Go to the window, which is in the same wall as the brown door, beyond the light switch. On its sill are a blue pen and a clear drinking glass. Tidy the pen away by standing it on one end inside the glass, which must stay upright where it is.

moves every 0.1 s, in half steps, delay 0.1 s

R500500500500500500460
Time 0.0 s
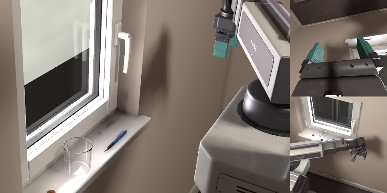C528 R573642590500600500455500411094e573593565

R496500498500496500460
R488500493500492498460
R473500486502484494460
R457500476504474492460
R446500471503466490461
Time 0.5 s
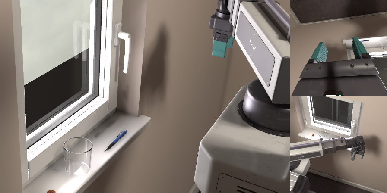C528 R569642588503600501463502407068e570593563

R442498469503462490500
R442498471503462490500
R442498473503464490500
R440498473503464490500
R440498473503464490500
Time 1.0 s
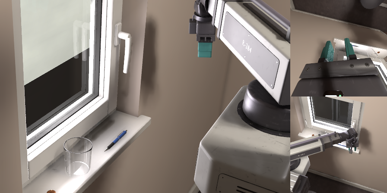C528 R554642581511599506494507400034e556593554

R438498476504464492500
R439498478504464492500
R437496478503462490500
R435496478503462490500
R435496478503464490500
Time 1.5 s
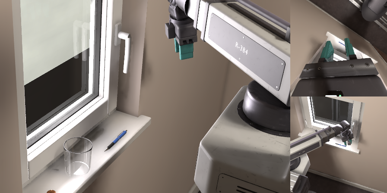C528 R538641575517597514528509404034e541593545

R435496478504464492500
R433496478504464492500
R431496480503464490500
R431496480503464490500
R429496480503464490500
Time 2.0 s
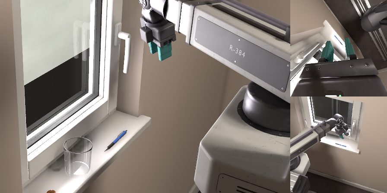C528 R521640569520595524557508418034e527593538

R427496478504464492500
R427496480504464492500
R425496480503464490500
R423494480503464490500
R429496480504466492500
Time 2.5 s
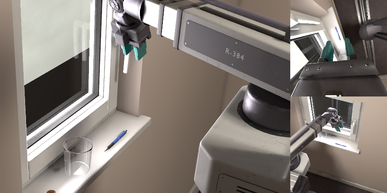C528 R502638564520592533581504441034e511593530

R443496483502472494500
R459498488502480496500
R474498494502488496500
R486500497500494498500
hold
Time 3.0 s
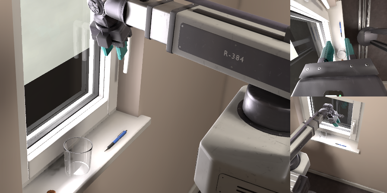C528 R490637560518590539591500458034e501593525

R500500500
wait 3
R500504500
R500512500e500512500
R500522500e500522500
R500532500e500532500
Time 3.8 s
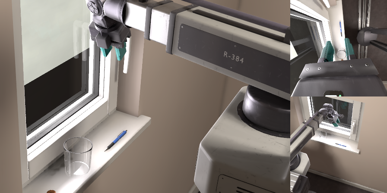C528 R490638560518591538591500458034e500594525

R500540500e502540500
R500548500e502544502
R500554500e502546502
R500560500e502548504
R500558500e502548502
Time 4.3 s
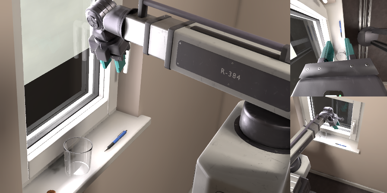C528 R490649560518591538591500458034e500604526

R500558500e502548502
R500556500e500548500
R500558500e502546500
R500558500e500546500
R500558500e500548500
